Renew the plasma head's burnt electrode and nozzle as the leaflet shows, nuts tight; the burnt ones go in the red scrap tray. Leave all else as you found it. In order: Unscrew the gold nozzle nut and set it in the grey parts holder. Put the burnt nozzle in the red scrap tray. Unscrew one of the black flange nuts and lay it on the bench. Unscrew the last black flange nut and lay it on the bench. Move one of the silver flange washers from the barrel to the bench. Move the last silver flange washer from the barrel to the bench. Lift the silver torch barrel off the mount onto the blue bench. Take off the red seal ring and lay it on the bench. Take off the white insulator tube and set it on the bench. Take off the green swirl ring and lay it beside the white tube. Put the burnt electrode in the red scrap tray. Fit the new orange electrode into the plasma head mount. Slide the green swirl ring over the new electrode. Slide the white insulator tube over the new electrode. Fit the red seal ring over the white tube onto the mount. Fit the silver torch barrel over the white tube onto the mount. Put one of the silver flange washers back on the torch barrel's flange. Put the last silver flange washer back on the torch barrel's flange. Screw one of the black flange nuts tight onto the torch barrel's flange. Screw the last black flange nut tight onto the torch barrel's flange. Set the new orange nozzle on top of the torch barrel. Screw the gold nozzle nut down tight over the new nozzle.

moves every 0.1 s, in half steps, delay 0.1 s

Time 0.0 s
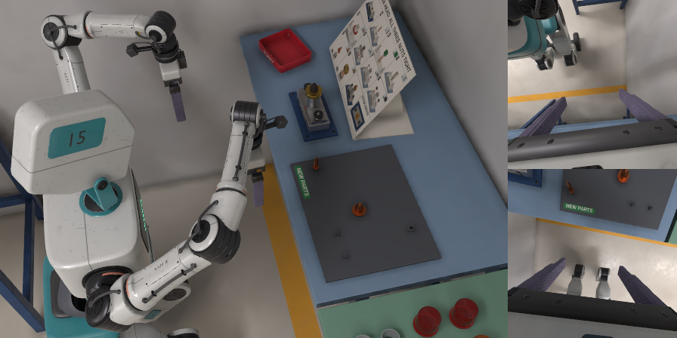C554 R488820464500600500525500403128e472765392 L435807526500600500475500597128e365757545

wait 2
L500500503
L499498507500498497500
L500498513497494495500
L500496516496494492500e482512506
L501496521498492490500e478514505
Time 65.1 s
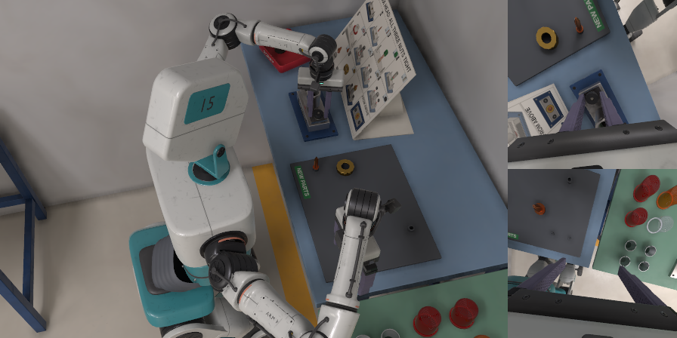C554 R547820403500600500532500405128e524783338 L537846546500600500401500513036e470788577

L500500500500610500500
L500500500500610500500
L500500500500610500500e503504500
L500500500500602500500
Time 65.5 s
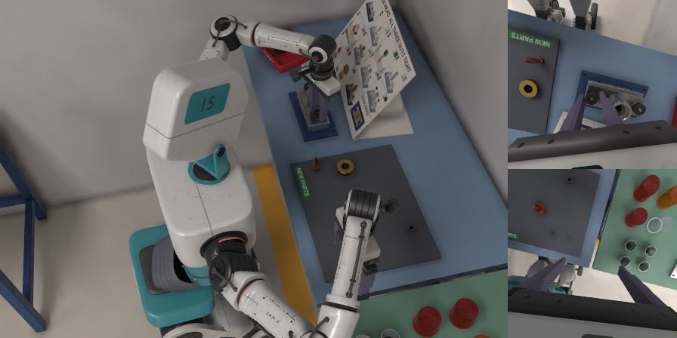C554 R547820403500600500532500405128e524783338 L537846546500600500452500588036e470790578

L500500500500572500500
L500500500500538500464
hold
L500500500500502500500
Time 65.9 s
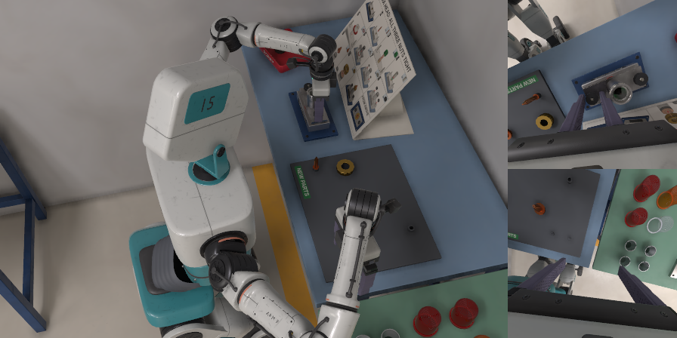C554 R547820403500600500532500405128e524783338 L537846546500600500505500600036e470791578

hold
L500500500500492500500
L500500500500454500500
L500500500500412500500
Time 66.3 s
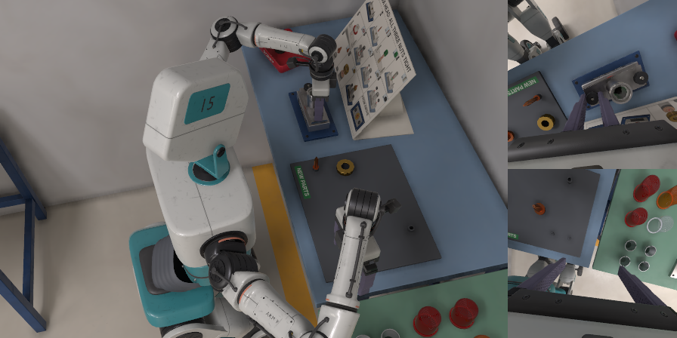C554 R547820403500600500532500405128e524783338 L537846545500600500504500600028e470791578

L500500500500394500500e497486497
L499500502502390501500
L500500503502390501500
L500500503500390500500
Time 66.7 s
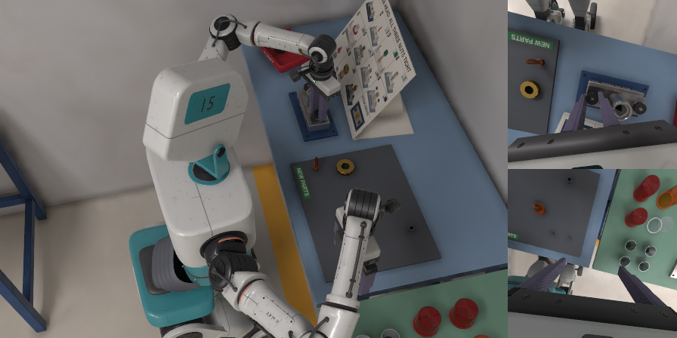C554 R547820403500600500532500405128e524783338 L537846545500600500436500577028e470789577

L500500503500390500500e497488497
L499500502502390501500
L499500502502390501500
L499500502500390500500
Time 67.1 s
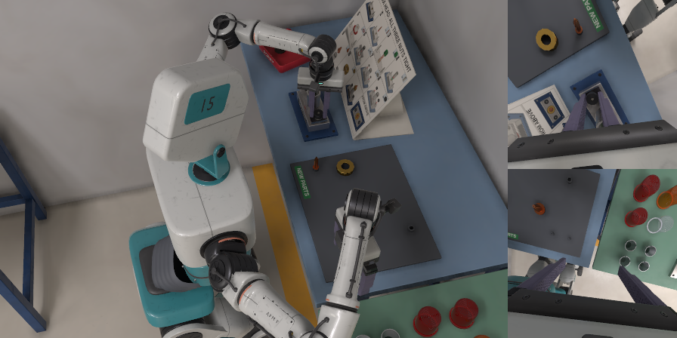C554 R547820403500600500532500405128e524783338 L537846545500600500400500504028e469787577

L499500502500390500500e497486497
L499500502500390500500
L499500502500390500500
L499500502499390502500e499486494
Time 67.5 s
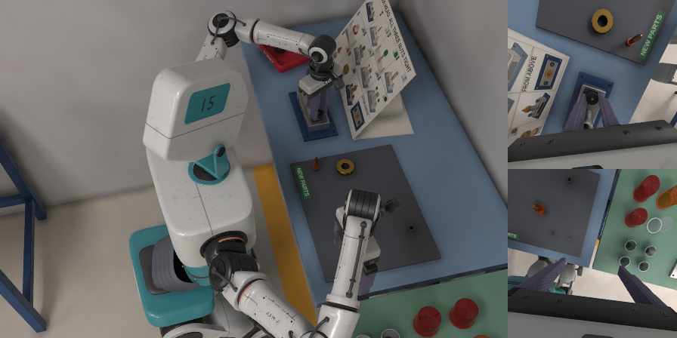C554 R547820403500600500532500405128e524783338 L537846545500600500430500429028e469785577

L499500502499390502500
L499500502500390500500
L499500502500390500500
L499500502500390500500e497484495
